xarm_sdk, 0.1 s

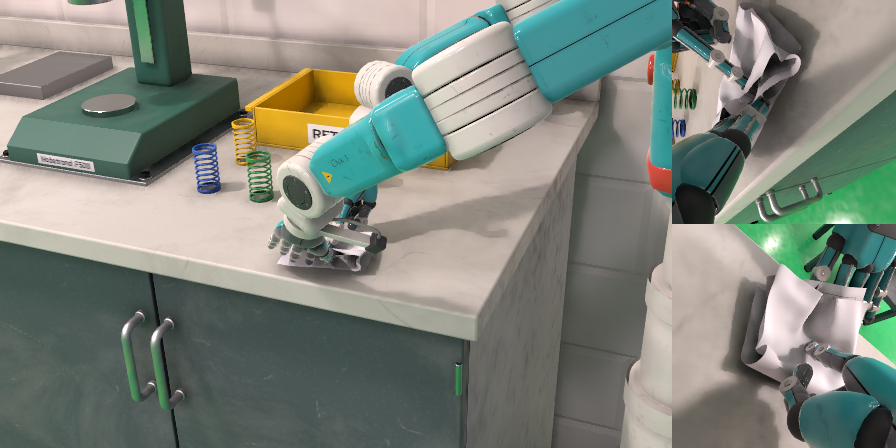R 374 78 860, -9 -18 -98, 43 88 -20, 0, tips 21 55 58, 18 91 68, 3 27 42, -7 24 39, -14 25 36. L 389 226 856, 21 28 -94, -40 90 18, 18, tips 37 -69 49, 18 -93 65, 1 -100 69, -11 -97 63, -26 -82 55. Camera 6 912 1324, 39 -80 -45, -91 -42 -4
right.set_servo_cartesian([373.7, 78.2, 859.8, -168.2, -0.1, 154.0])
right.set_gripper_position(0)
right.move_thumb(20.7, 54.6, 57.7)
right.move_index(18.5, 91.1, 68.2)
right.move_middle(3.3, 26.6, 42.1)
right.move_ring(-6.8, 24.5, 38.7)
right.move_little(-14.3, 24.8, 36.0)
left.set_servo_cartesian([389.1, 226.0, 855.6, 168.9, 17.5, -159.1])
left.set_gripper_position(239)
left.move_thumb(36.7, -68.7, 49.0)
left.move_index(18.5, -93.1, 65.3)
left.move_middle(1.2, -99.6, 69.4)
left.move_ring(-11.4, -96.7, 63.3)
left.move_little(-26.4, -81.9, 55.4)

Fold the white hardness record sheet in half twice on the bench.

right.set_servo_cartesian([375.1, 77.7, 850.2, -168.0, -0.1, 153.9])
right.move_thumb(20.4, 54.4, 57.1)
right.move_index(16.8, 91.6, 66.8)
right.move_middle(3.3, 26.8, 41.7)
right.move_ring(-6.1, 24.2, 39.2)
right.move_little(-13.6, 24.0, 36.4)
left.set_servo_cartesian([387.6, 227.3, 852.0, 167.5, 17.2, -159.6])
left.set_gripper_position(192)
left.move_thumb(36.7, -68.6, 49.1)
left.move_index(22.6, -89.4, 68.4)
left.move_middle(2.6, -97.9, 71.1)
left.move_ring(-11.4, -96.6, 63.7)
left.move_little(-26.7, -81.7, 56.0)
